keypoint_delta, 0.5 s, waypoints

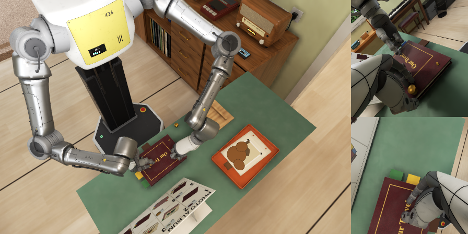R -106 1052 340, 67 70 24, -66 71 -24, 10, tips 16 32 134, 16 70 135, 6 47 80, -11 44 71. L 43 1061 403, 2 100 1, 91 -2 41, 36, tips 14 -25 134, 26 -77 136, 7 -77 136, -11 -44 71. Base. Camera 1108, 1 87 49, 100 -1 0

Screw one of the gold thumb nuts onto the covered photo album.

R499506501509492501492509496t500501500i496524502m500500500r500500499 L499500501462501528527499468t500500500i501500500m500500500r500500500 B500500500
